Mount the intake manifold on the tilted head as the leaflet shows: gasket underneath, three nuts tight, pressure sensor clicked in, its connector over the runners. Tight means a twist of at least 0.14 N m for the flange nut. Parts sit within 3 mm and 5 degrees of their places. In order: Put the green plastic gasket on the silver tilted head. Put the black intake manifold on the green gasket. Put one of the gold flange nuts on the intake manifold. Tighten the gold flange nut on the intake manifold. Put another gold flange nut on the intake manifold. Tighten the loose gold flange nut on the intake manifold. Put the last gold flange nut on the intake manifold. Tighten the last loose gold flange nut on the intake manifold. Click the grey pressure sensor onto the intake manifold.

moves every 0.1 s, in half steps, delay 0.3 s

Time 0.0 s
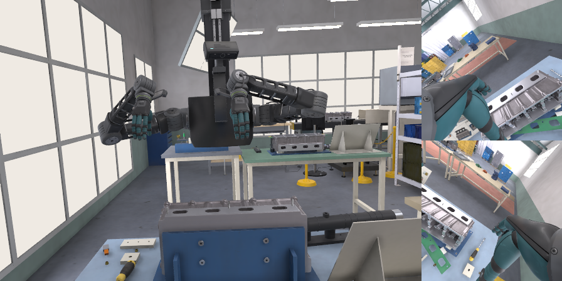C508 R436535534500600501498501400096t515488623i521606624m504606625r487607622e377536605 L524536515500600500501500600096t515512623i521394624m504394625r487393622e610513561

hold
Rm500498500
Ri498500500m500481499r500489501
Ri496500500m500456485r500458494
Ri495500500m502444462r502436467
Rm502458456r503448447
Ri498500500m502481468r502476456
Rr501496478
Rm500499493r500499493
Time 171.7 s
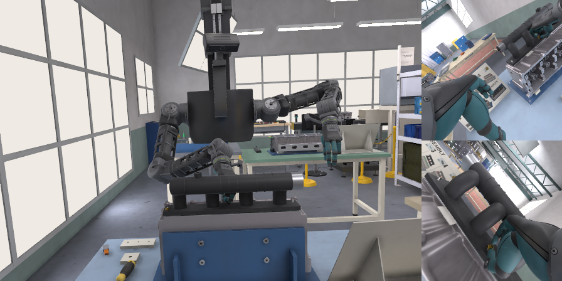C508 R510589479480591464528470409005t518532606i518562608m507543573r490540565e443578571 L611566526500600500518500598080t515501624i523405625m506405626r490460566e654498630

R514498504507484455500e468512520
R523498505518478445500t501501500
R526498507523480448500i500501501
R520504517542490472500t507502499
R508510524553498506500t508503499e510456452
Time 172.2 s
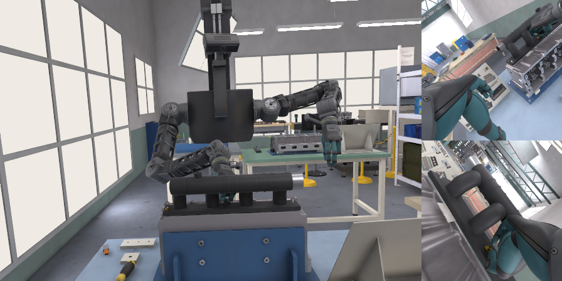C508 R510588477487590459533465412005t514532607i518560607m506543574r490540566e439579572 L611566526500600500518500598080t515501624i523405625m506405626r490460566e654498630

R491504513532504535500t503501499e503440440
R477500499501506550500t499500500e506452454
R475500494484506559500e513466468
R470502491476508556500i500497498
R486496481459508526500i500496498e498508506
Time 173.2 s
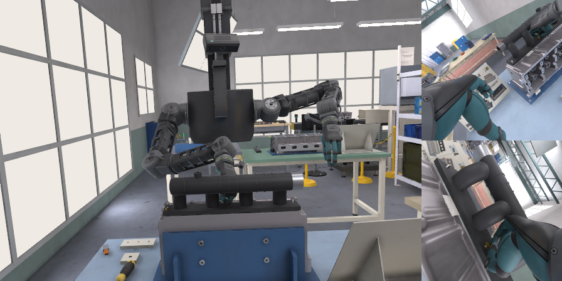C508 R508588478470588462533472410004t517533606i518561608m506543574r490540566e438571564 L612566526500600500518500598080t515501624i523405625m506405626r490460566e654498630

R518504516541490474500
R510510525556498505500t511501499i499502500
R494506513535504534500t505501499e527456453
R478500500501506550500t501500500i500500499
R474500493482506558500t498500500i500499500
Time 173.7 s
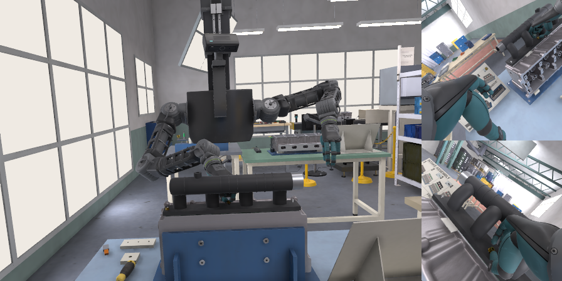C508 R513589480510596474533472410005t515532607i518561608m506543574r490540566e431574569 L611566527500600500518500598080t515501624i523405625m506405626r490460566e654498630

R472500492477508554500
R485494483459508526500i500496499
R502490475445502493500
R511494486467492467500e458524528
R516498501498484451500e457516527
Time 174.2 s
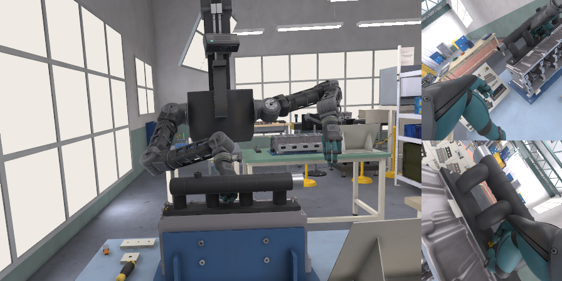C508 R508589481470593479534490407005t518533606i518563609m506543574r490540566e437565560 L612566526500600500518500598080t515501624i523405625m506405626r490460566e654498630

R521498504515478443500i500501500
R526500507523480448500t504501500i500501500
R518506516541490474500i500502500
R508510524554498504500t508502500
R491506513533504533500t504501500
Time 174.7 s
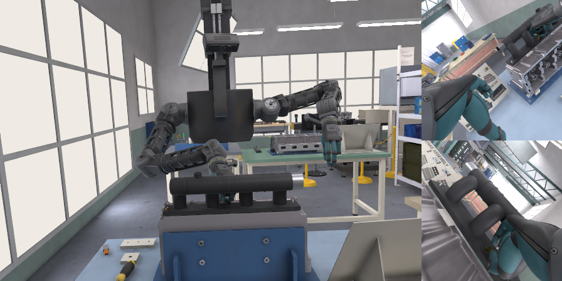C508 R511588478497592462533465412004t512532606i518559607m506543574r490540566e429569566 L611566526500600500518500598080t515501624i523405625m506405626r490460566e654498630

R478500500501506550500t501500500e526460462
R475500494484506559500t499499500
R469500490478506557500
R483498489473506535500i500496499
R496496488470504507500i500496499
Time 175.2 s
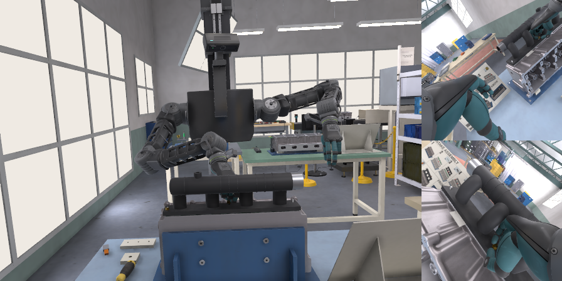C508 R512590482490599486535491407005t519534606i518563608m506543574r490540566e432563560 L612566526500600500518500598080t515501624i523405625m506405626r490460566e654498630

R498496489479500496500
Ri500499500
hold
Ri500501500
hold
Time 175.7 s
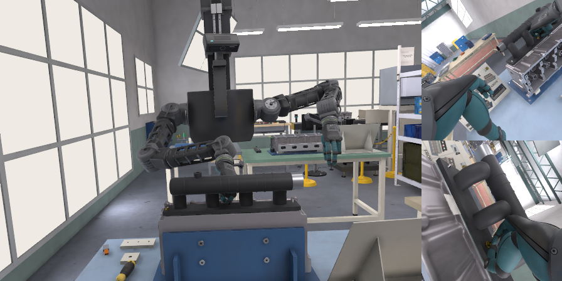C508 R508589479468589467534479408004t518532606i518561608m506543574r490540566e434561558 L612566526500600500518500598080t515501624i523405625m506405626r490460566e654498630

hold
R498498492484502495500
R501496487474500486500r500501500
R509498494487492468500
R514498504507482455500e458512521
R522498507517478447500e458508521
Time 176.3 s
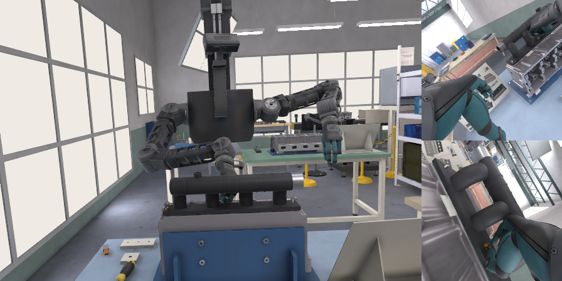C508 R508588477470587461533471410005t518533606i518562608m506543574r490540566e433562559 L612566526500600500518500598080t515501624i523405625m506405626r490460566e654498630

R526498507523480448500e468506517
R518504516542490472500t507501499e494486494
R508510524554498504500t508502498i499501500r500499500e522466469
R494506513533504533500t503501499e534460462
R478502500501506550500t500501500e533466467
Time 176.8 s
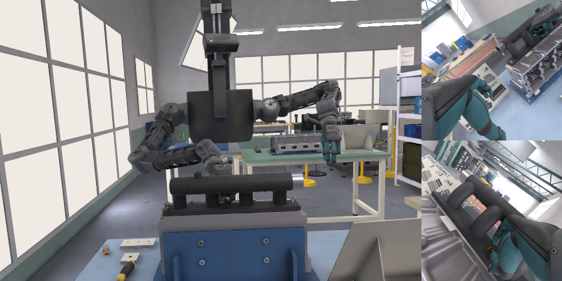C508 R512589479509595469533468411006t513531607i518561608m506543574r490541566e424565564 L611566526500600500518500598080t515501624i523405625m506405626r490460566e654498630

R475500494484506559500t499500500e534470472
R472500492476508556500i500497499e527476479
R485494483458508525500i501496499e504496498
R502490475446504492500e480520516
R510494485468494465500e461524525
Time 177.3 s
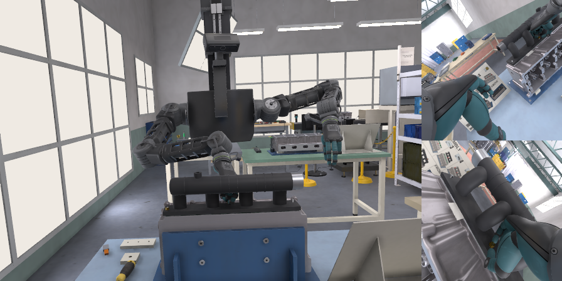C508 R509589481474595481535491407006t518533606i517564608m506543574r490540566e431556556 L612566526500600500518500598080t515501624i523405625m506405626r490460566e654498630

R516498501498484451500i499500500
R520498506514478445500
R525500506523480448500t503501500
R518504516541490474500t506501500
R508510524553498506500r500501501e519462470
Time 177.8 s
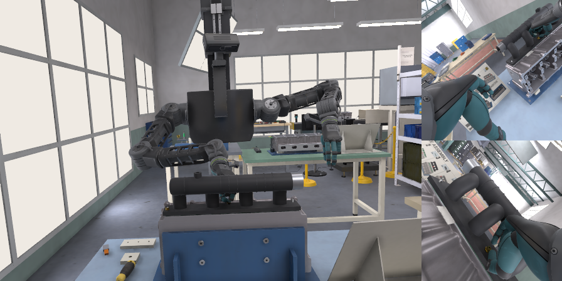C508 R510588478492591460533465412005t514532606i518560607m506543574r490540566e426559559 L611566526500600500518500598080t515501624i523405625m506405626r490460566e654498630

R494506513533504533500t503501500e532454461
R478502500501506550500t501500500
R475500494484506559500t499500500
R467498488476508556500i500499500r500499500
R482496479459506531500i501496499
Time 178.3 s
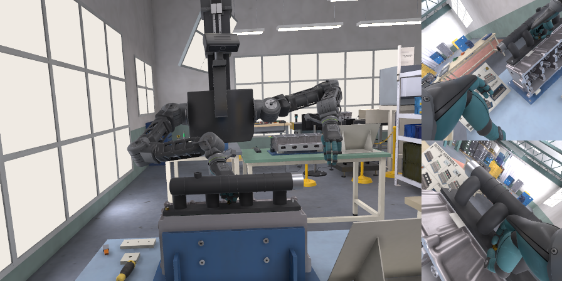C508 R512590482495599488535490407004t518533607i518562608m506543574r490541566e425554557 L612566526500600500518500598080t515501624i523405625m506405626r490460566e654498630

R502492475444502495500i501496499
R509494487467494467500i500498499e460520522
R516496501498484451500r500500499e451514525
R521498504516478446500i500501500e451512525
R525500506523478448500t504501499e463510521
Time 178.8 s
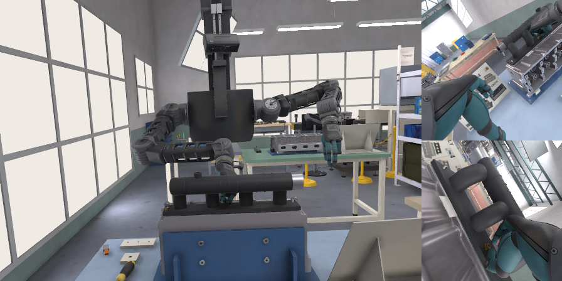C508 R509588477473587458533468411004t517533607i518561608m506543574r490540566e430552555 L612566526500600500518500598080t515501624i523405625m506405626r490460566e654498630

R518506516541488474500e489486498
R508510524554498504500i499502501r500501501e519464474
R494506513533504533500i499500500e537458464
R478500500501506550500e541464469
R475498494484506559500t499500501e543468473
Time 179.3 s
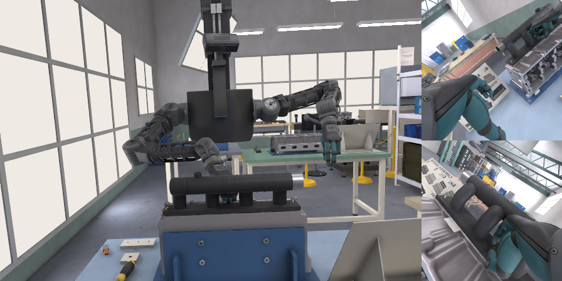C508 R513589481509597479534477409005t517533606i518561608m506543574r490540565e420553559 L611566526500600500518500598080t515501624i523405625m506405626r490460566e654498630

R470498488476508556500i500498499
R483496482458508528500t499500500i500496499r500499500
R502492475445504493500i501497499
R510494485468494465500
R514496500498484451500i500499500e449516524
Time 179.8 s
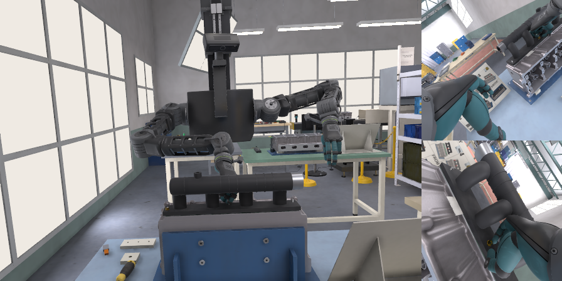C508 R508589480467591476535488407005t517533607i518563608m506543574r490541566e430545552 L612566526500600500518500598080t515501624i523405625m506405626r490460566e654498630

R520498506514478445500i499500500e446510525
R525500506523478448500t503501500
R518504516541488474500t506501499i499502500
R508510524553498506500t508502499r500501500
R494506513533504533500t504501499
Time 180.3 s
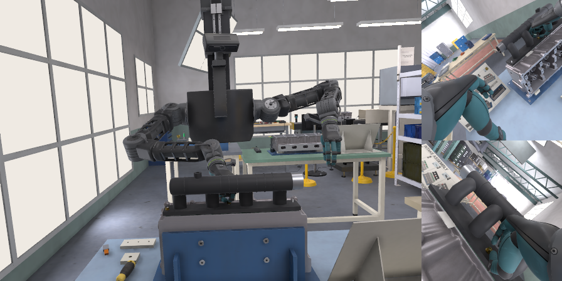C508 R511589478502593464533465412004t511532607i518560608m506543574r490540566e421549556 L611566526500600500518500598080t515501624i523405625m506405626r490460566e654498630

R480502502504506550500t501500500e543460470
R475500494484506559500t499500500e546462472
R468500487475508558500i501498500
R482496479458508528500i501495499
R502490475445504493500
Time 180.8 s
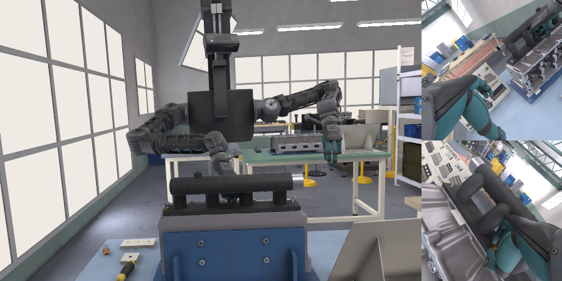C508 R511590482486598485535491407006t519533606i517565609m506543574r490541566e425542552 L612566526500600500518500598080t515501624i523405625m506405626r490460566e654498630

R509492487467494467500r500499500e462522519
R514496500498484451500i499500500e447516523
R521498504516478446500t501500500e446514525
R525500506523478448500e458510521
R518504516541488474500t507501499i500502500r501500500e486482500
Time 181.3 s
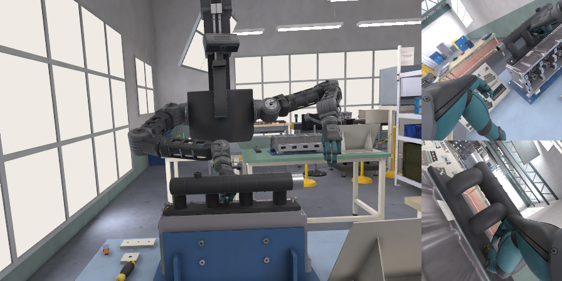C508 R509588477482589458532465412004t516532607i518560608m506543574r490540566e426542552 L611566526500600500518500598080t515501624i523405625m506405626r490460566e654498630

R510510525554498504500t508501499
R496506514533504533500
R480502502502506549500
R475500494484506559500e548466476
R470500488476508556500t499500500i500497499r499500500e546470480
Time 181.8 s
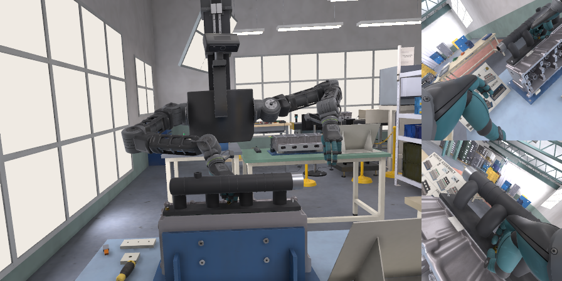C508 R513590482503599488534487407005t518533606i518561608m506543574r491540566e420540554 L612566526500600500518500598080t515501624i523405625m506405626r490460566e654498630

R484494480458508528500
R501490477445504493500i500496499
R509492487468494465500i500499500
R516498501500482452500r500501501e446518522
R521498504516478446500e442510524
